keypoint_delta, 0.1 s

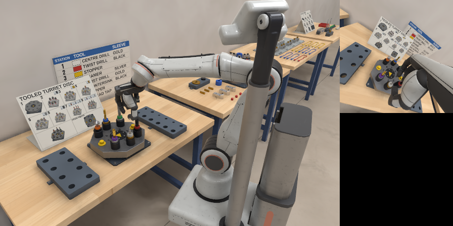R -185 594 1005, 0 100 1, -61 -1 79, 22, tips 24 37 155, 24 97 156, 9 62 105, -14 58 93, -30 55 84. Base. Camera 855, 0 50 87, 100 -1 0

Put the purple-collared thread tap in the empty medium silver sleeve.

R503502499502499499502500499t500500500i500501499m500500500r500499501l500500500 B500500500
